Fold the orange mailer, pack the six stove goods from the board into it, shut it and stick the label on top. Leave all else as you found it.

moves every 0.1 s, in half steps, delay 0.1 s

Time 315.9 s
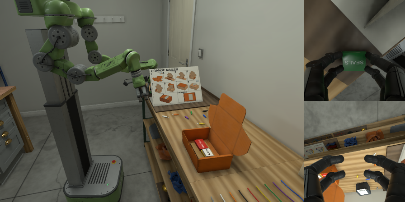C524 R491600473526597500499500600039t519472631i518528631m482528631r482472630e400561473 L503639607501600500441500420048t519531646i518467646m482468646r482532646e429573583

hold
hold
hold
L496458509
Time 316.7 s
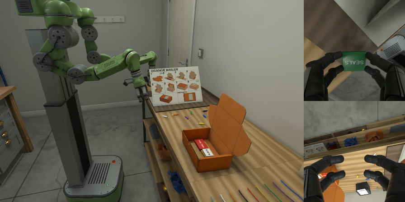C524 R491600473526597500499500600039t519472631i518528631m482528631r482472630e400561473 L504620611504600501441503420048t519531646i518467646m482468646r482532646e429568585

L517400525506500487500
L515400524506500487500
L516398522506500487500
L516396522507500485500
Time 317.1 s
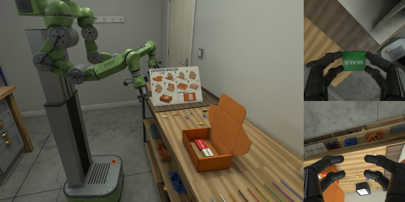C524 R491600473526597500499500600039t519472631i518528631m482528631r482472630e400561473 L508599616514599505442513420048t519531646i518467646m482468646r482532646e431561587

L513398520507500485500
L514398519507500485500
L517400514505500484500
L527402496504502486500e523460505
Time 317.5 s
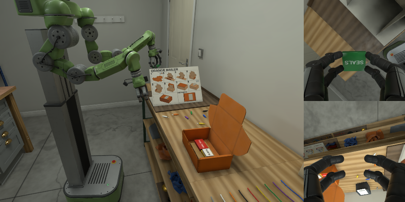C524 R491600473526597500499500600039t519472631i518528631m482528631r482472630e400561473 L512578620525596510443522421048t519531646i518467646m482468646r482532646e433553588

L536406473504506486500e530464498
L542428446502510489500
L544454424501514491500
L546476410500514493500
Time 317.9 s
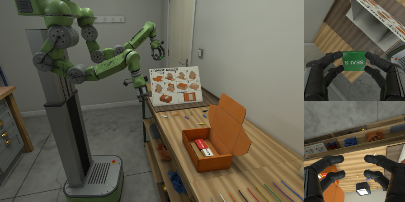C524 R491600474526597500499500600039t519472631i518528631m482528631r482472630e400561473 L521563610533594509440528425048t519531646i518467646m482468646r482532646e439546586

L544488405499514494500
L538496401498516496500
L531502396498516496500
L522506395497516498500e512508460
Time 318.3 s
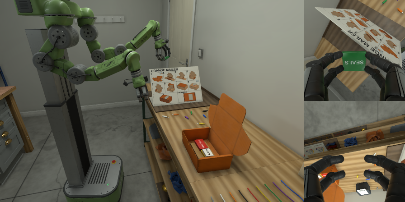C524 R491600473526597500499500600039t519472631i518528631m482528631r482472630e400561473 L530562590536593505433529431048t519531646i518467646m482468646r482532646e442545578

L510506395497518498500e506510461
L494506399497518498500e495514463
L479506399497518498500
L469510400498518499500
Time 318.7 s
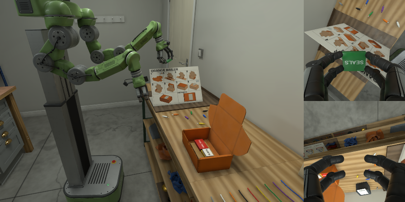C524 R491600473526597500499500600039t519472631i518528631m482528631r482472630e400561473 L530564568537593499426529440048t519531646i518467646m482468646r482532646e441548570

L464508401497518501500
L458512402497518501500
L454514404497518501500
L453516406499518502500
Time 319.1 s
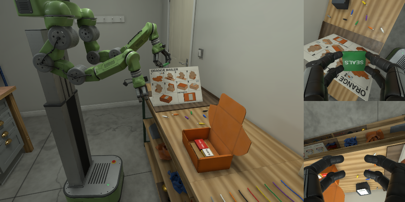C524 R491600473526597500499500600039t519472631i518528631m482528631r482472630e400561473 L521566547537593493419529449048t519531646i518467646m482468646r482532646e435551563

L451512409497520501500
L447512412497520501500
L450514418497518501500
L467508448499512502500
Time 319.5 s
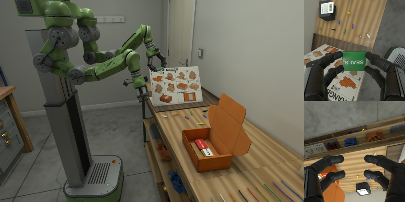C524 R491600473526597500499500600039t519472631i518528631m482528631r482472630e400561473 L511569528536592487413529461048t519531646i518467646m482468646r482532646e428553558

hold
L497500501499500502500
hold
hold
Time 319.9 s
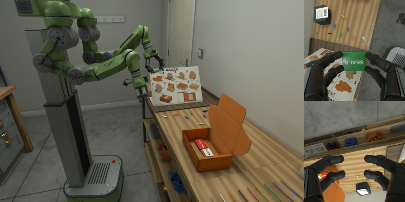C524 R491600473526597500499500600039t519472631i518528631m482528631r482472630e400561473 L510570526535593486412528462048t519531646i518467646m482468646r482532646e427553557

hold
hold
B501498500
B502494501
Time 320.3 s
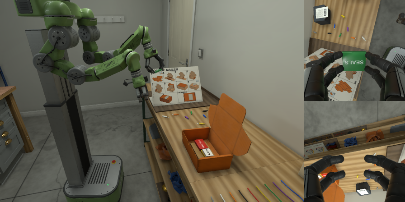C524 R491600473526597500499500600039t519472631i518528631m482528631r482472630e400561472 L510570526535593486412528462048t519531646i518467646m482468646r482532646e427553557

B505488502
B507481503
B510474504
B512467505
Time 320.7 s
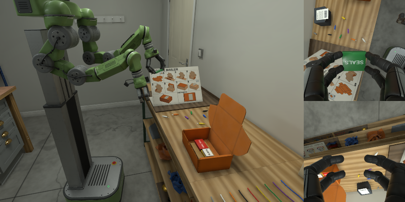C524 R494600468526597500498501600039t519472631i518528631m482528631r482472630e404561466 L513570521535593486412527461048t519531646i518467646m482468646r482532646e430553550

B515461505
B517456506
B519451507
B520447508
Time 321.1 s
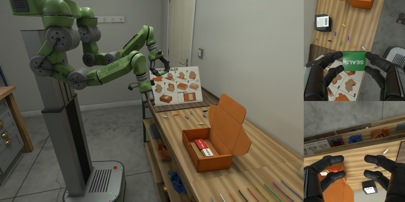C524 R502600451526597501496500600039t519472631i518528631m482528631r482472630e412561448 L520570505535593487413527460048t519531646i518467646m482468646r482532646e437553534

B522443508
B523440509
B525437509
B525436509
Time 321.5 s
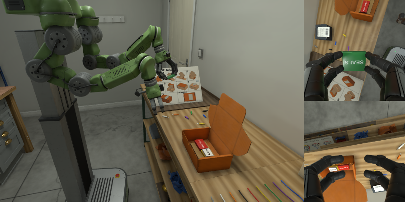C524 R514600430526597501493500600039t519472631i518528631m482528631r482472630e424561425 L530570484535593488414527458048t519531646i518467646m482468646r482532646e446553511

B526434509
B526434510
B526434510
B525436509
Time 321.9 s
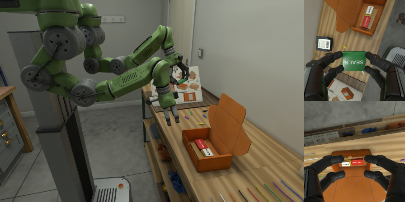C524 R528600407526597502491500600039t519472631i518528631m482528631r482472630e438561399 L543570461536593489415527455048t519531646i518467646m482468646r482532646e458553486

B524437509
B523439509
B522442508
B521446507
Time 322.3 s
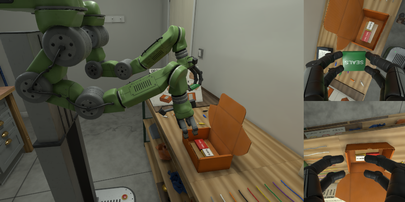C524 R541600385526597503488500599039t519472631i518528631m482528631r482472630e451561376 L555570440536593490416528453048t519531646i518467646m482468646r482532646e469553462

B519450507
Li501526493m501526493r501474493 B517455507
B515461506
B513467505
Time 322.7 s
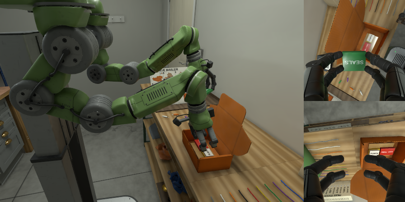C524 R552601369526597504486500599039t519472631i518528631m482528631r482472630e461561358 L564570424536593491417527452048t519531646i518467646m482468646r482532646e478553445

Li501526493m501526493r501475493 B511472504
Li501526493m501526493r501475493 B508479503
Li501526493m501526492r501475492 B505486502
Li501526493m501526492r501475492 B503493501
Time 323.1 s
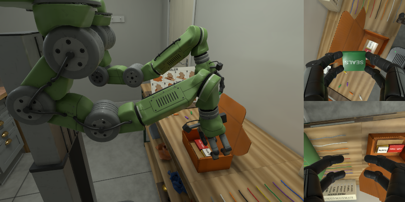C524 R557601362526597504485500599039t519472631i518528631m482528631r482472630e467561350 L569570417536593491417527451048t519531646i518467646m482468646r482532646e482553437

Li501526493m501526493r501475493
Li501526493m501526493r501475493
Li501526493m501526492r501475493
Li501526493m501526492r501475493
